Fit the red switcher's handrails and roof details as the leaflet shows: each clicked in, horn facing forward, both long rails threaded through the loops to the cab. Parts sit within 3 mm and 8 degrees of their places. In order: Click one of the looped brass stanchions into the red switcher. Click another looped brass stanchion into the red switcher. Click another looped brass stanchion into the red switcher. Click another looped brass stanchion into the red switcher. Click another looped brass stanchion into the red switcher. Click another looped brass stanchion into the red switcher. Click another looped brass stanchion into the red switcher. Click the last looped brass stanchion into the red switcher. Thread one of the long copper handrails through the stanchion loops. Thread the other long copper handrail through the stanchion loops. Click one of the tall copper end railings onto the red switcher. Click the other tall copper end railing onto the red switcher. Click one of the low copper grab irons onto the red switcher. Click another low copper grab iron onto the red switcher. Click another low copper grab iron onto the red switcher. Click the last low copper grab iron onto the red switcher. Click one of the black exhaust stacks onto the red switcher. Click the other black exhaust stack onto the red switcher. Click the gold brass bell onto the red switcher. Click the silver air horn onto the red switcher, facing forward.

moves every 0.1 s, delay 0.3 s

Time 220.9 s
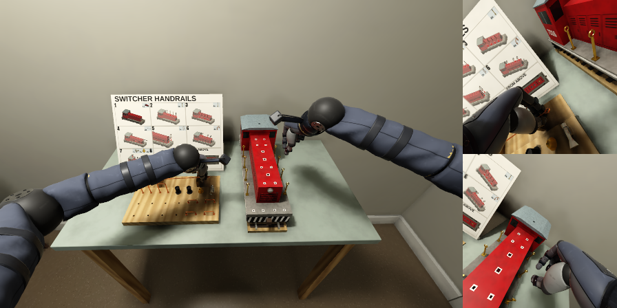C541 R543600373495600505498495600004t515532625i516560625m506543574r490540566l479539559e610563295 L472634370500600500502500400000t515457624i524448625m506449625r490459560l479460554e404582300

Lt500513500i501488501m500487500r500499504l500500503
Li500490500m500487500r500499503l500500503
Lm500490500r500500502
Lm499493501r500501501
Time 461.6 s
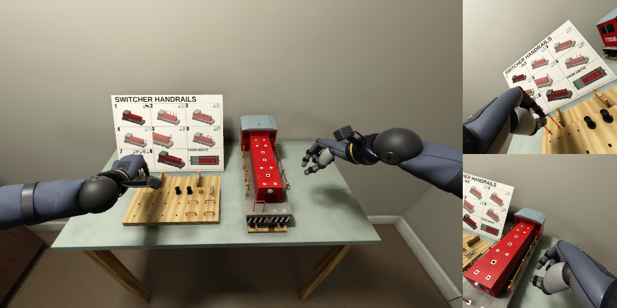C541 R554600350458590504498495600004t515532625i516560625m506543574r490540566l479539559e631564265 L434612352499592540514540409000t515459624i516445626m507456566r490458559l478459553e370554273

L535495486e519498526
L536495485e522499528
L537495485e525500530
L538494485e529500530
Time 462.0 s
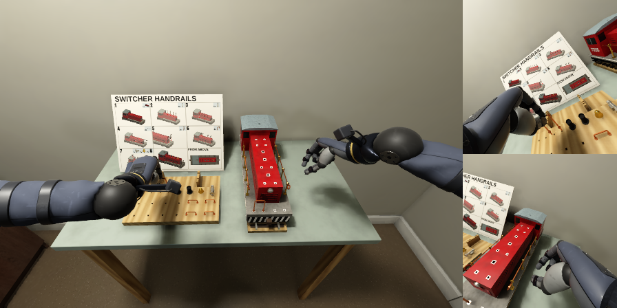C541 R554600350458591504498495600004t515532625i516560625m506543574r490540566l479539559e631564265 L448609347500591541513540409000t515459624i516445626m507456566r490458559l478459553e377553282

L539494484500501500500e532500530
L540495484e537502530
L541493484e541499530
L541496483e544503527
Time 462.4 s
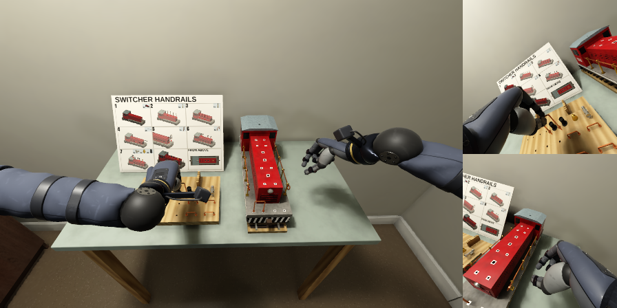C541 R554599350458591504498495600004t515532625i516560625m506543574r490540566l479539559e631564265 L467606339500591541512540409000t515459624i516445626m507456566r490458559l478459553e389553295

Re500503500 L541496484500501500500e546505524
L541496484e547505521
L541495484e549503518
Re500501500 L541498483e552497515
